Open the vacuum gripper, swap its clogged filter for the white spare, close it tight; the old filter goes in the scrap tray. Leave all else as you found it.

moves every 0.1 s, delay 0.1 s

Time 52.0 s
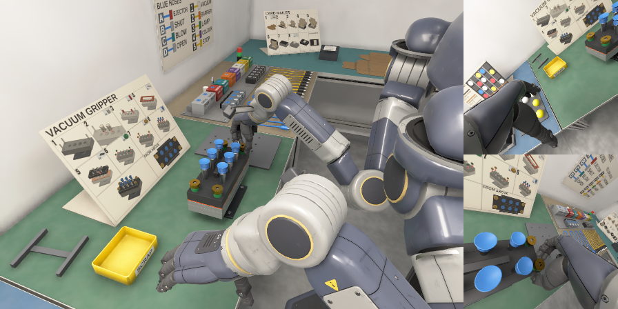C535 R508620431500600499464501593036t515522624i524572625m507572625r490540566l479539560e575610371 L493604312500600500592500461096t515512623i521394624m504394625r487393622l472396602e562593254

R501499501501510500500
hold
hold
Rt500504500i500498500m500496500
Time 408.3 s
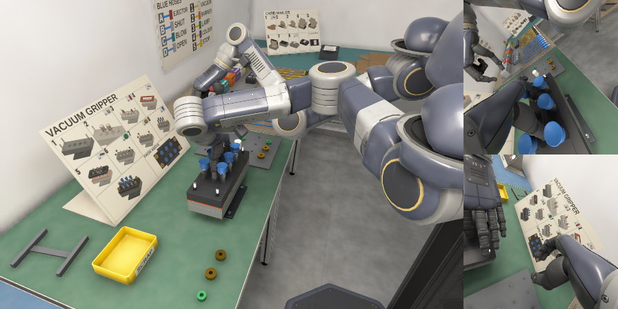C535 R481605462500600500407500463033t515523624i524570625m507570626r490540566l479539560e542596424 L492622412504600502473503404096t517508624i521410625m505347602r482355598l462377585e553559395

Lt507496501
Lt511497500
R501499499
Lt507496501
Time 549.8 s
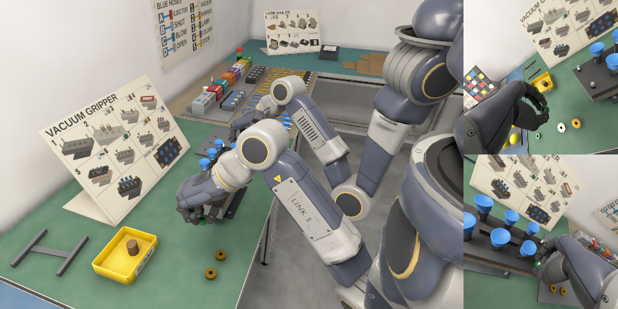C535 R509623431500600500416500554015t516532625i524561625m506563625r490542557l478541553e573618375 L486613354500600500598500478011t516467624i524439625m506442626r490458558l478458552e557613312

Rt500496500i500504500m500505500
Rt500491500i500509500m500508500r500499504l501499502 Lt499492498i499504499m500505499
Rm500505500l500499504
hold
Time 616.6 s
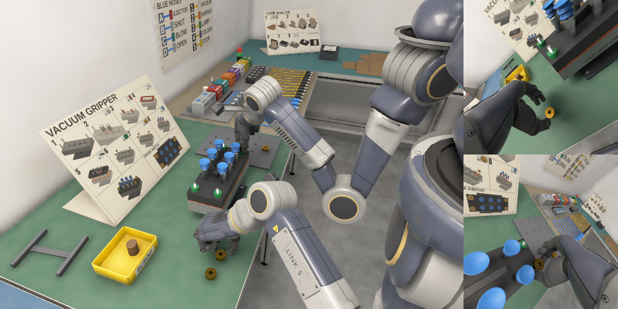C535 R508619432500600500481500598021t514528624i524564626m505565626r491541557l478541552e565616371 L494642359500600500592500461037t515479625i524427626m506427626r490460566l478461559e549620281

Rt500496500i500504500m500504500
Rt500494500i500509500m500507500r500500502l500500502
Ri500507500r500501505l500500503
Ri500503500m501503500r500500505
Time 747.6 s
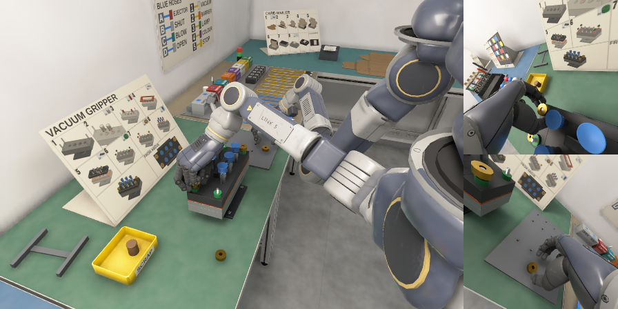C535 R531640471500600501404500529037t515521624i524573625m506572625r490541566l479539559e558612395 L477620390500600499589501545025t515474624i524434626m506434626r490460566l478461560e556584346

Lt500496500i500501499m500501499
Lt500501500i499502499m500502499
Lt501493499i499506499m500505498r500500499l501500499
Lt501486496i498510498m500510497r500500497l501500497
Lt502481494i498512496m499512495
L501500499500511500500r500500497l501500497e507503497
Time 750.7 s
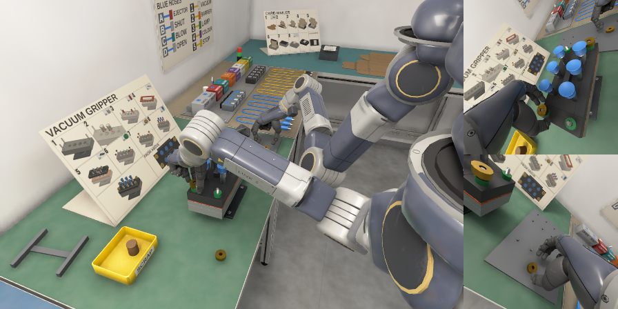C535 R531640471500600501404500529037t515521624i524573625m506572625r490541566l479539559e558612395 L477620390500600500552500414035t515478624i524428625m506428625r491461564l479461559e554597337

L501498499500450500500
L500499499500448500500r500499501
L500499499499448501500r499499501
L500499499499449501500
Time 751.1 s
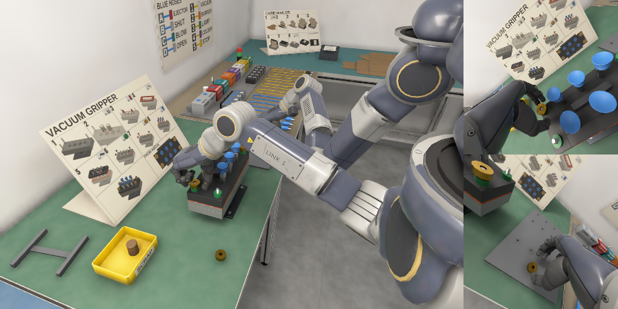C535 R531640471500600501404500529037t515521624i524573625m506572625r490541566l479539559e558612395 L478620390501600500596499472036t515479624i524428625m506428625r491461565l478461559e563592338

L500498499500449501500
L500497499500460501500e482476520
L499498498499481501500
L500499498
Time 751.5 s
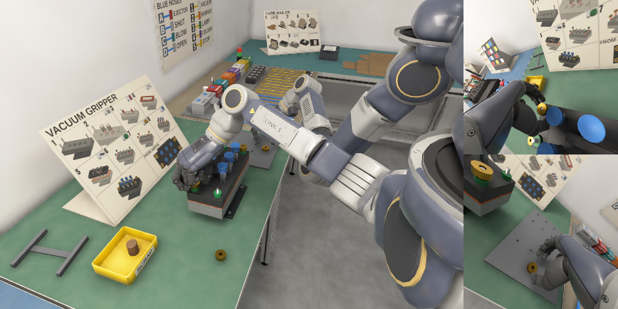C535 R531640471500600501404500529037t515521624i524573625m506572625r490541566l479539559e558612395 L477620390500600500591500542036t515479624i524428625m506428625r490460566l478461560e558583346

hold
hold
hold
Lt500497500i500504500m500504500
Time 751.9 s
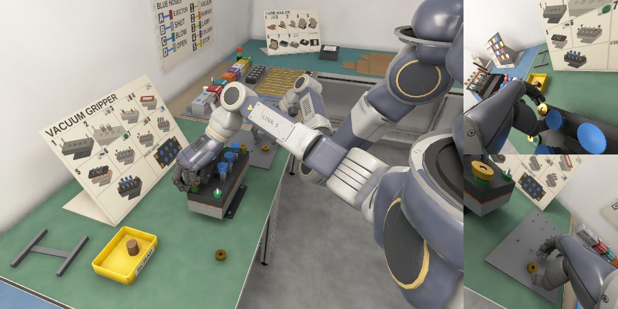C535 R531640471500600501404500529037t515521624i524573625m506572625r490541566l479539559e558612395 L477620390500600499589501545036t515479624i524428625m506428625r490460566l478461560e557582347

Lt500496500i500505500m500505500
Lt500496500i500505500m500505500
Lt500497500i500505500m500505500
Lt500497500i500505500m500505500
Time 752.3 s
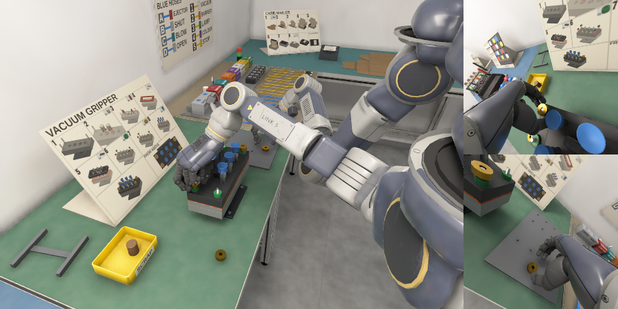C535 R531640471500600501404500529037t515521624i524573625m506572625r490541566l479539559e558612395 L477620390500600499589501545026t515475624i524433625m506433625r490460566l478461560e557582347

Lt500497500i500505500m500505500
Lt500497500i500499500m500499500
Lt500499501i500499500
Lt500494499i499505499m500504499r500500499l501500499
Lt501487496i499510497m500509497r500500497l501500497
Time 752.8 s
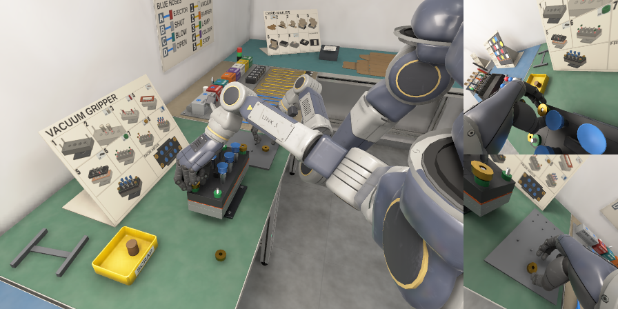C535 R531640471500600501404500529037t515521624i524573625m506572625r490541566l479539559e558612395 L477620390500600499589501545023t515472624i524434626m506434626r490460566l478461560e557582347

L501500499500503500500t502482494i498513497m500512496
L501500499501521499500i498511497r500500497l501500497
L501500499501541499500t502482494i498511497r500500497
L502500499500549500500l501500498e516520481
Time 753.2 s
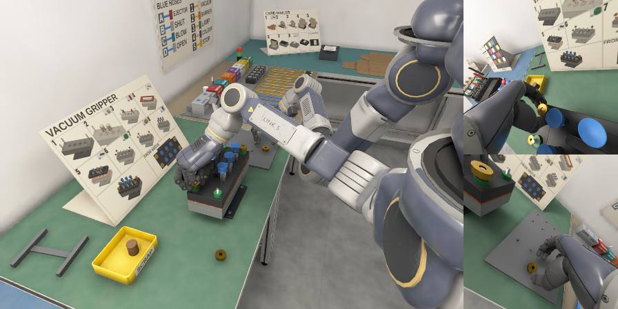C535 R531640471500600500404500529037t515521624i524573625m506572625r490541566l479539559e558612395 L477620390500600500595500533018t515470624i524437626m506437625r490460563l479461557e559585345

L502500499500550500500t501482494r500500497l500500498
L501500499500549500500
L501500499501549500500m499511496r500499497l500500498
L501500499501550500500
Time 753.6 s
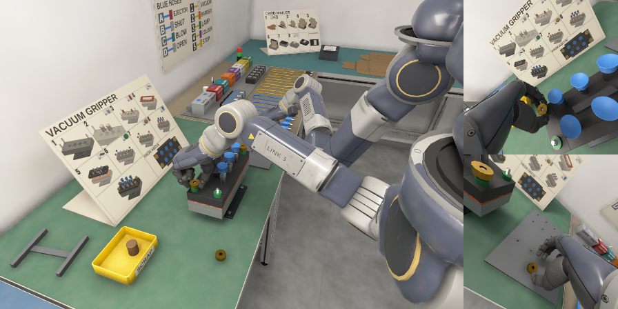C535 R531640471500600500404500529037t515521624i524573625m506572625r490541566l479539559e558612395 L477620390500600499592499460018t515470624i524437626m507437625r490460560l479461554e563592338

L501500499501549500500e473504503
L501500499501534500500m500510496r500499499l500499499
L501500499501514500500
hold
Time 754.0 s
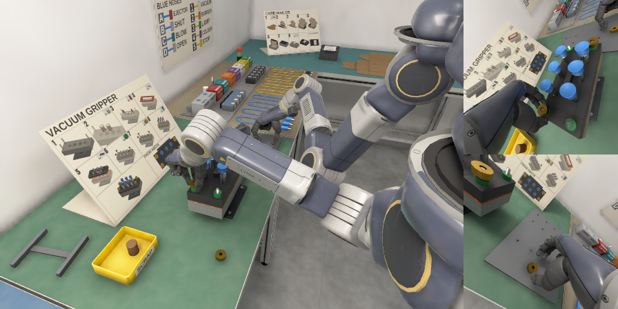C535 R531640471500600500404500529037t515521624i524573625m506572625r490541566l479539559e558612395 L477620390500600500547500412017t515470624i524438626m506438625r490459558l479460552e554595338

Lr500499499l500499499
hold
hold
Lr499499499
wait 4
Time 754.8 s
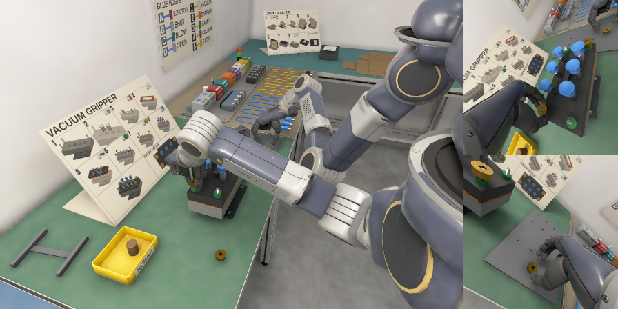C535 R531640471500600501404500529037t515521624i524573625m506572625r490541566l479539559e558612395 L477620390500600501545501411017t515470624i524438626m506438625r489458556l478459551e553595338

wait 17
Lt501489497i499507498m500506498
Lt500498500i500501500m500501500
Lt500501500i500499500m500499500
Lt500502500i500497500m500498500
Lt500503500i500496500m500497500
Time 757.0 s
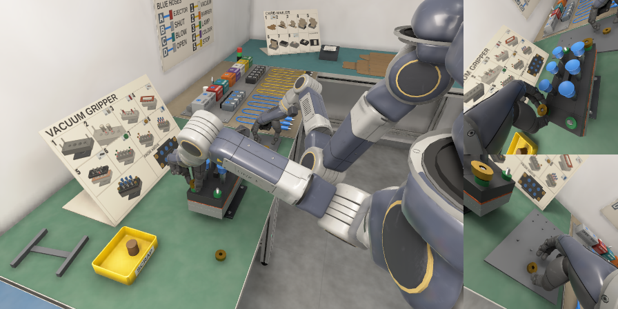C535 R531640471500600501404500529037t515521624i524573625m506572625r490541566l479539559e558612395 L477620390500600500545501411021t515472624i525436626m506436626r489458556l478459551e553595338

Lt500506500i500492500m500493500r500501501l500501501
L501499499t500506500i499493500m500491500r501503503l501501504
Lt500504500m501494499r500502506l501501503
Lm501498499l501501506
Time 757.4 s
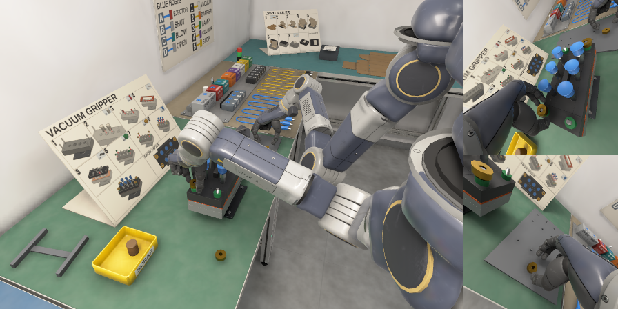C535 R531640471500600500404500529037t515521624i524573625m506572625r490541566l479539559e558612395 L478620390500600500545500411035t515478624i524428626m506428626r490460558l478460553e553595338

Lm500501500r500500503
L500499498500492500500r500500502l500501504
L500500499499471500500r500500502
L501500499499455500500r500500502e527494499
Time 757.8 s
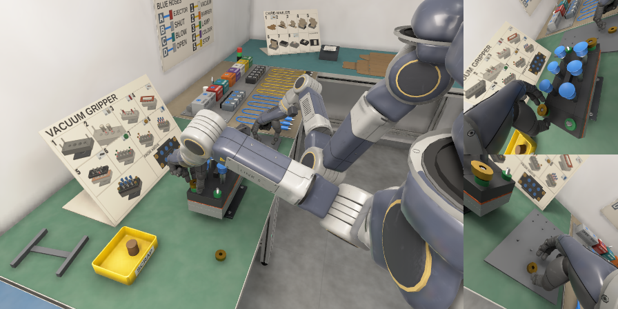C535 R531640471500600501404500529037t515521624i524573625m506572625r490541566l479539559e558612395 L477620390500600500555500417036t515479624i524428626m506428625r490460563l478461559e554595338

L502498499500451501500r500500502
L501498499500451501500r500500502
L500499500500451501500
L500499500500451501500
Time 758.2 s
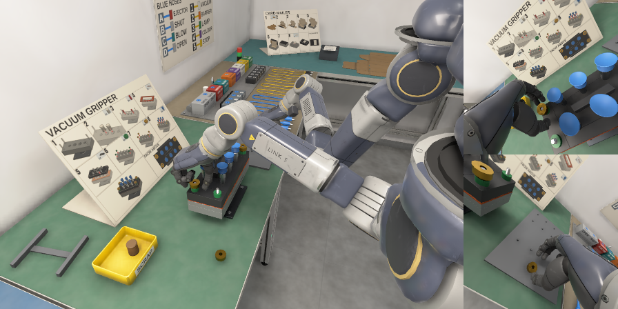C535 R531640471500600501404500529037t515521624i524573625m506572625r490541566l479539559e558612395 L478620390501600500597499476036t515479624i523428626m506428625r490460566l478461559e564592339

L500499499500450501500
L500498498500454501500
L500498498499473501500
L500499498499491500500
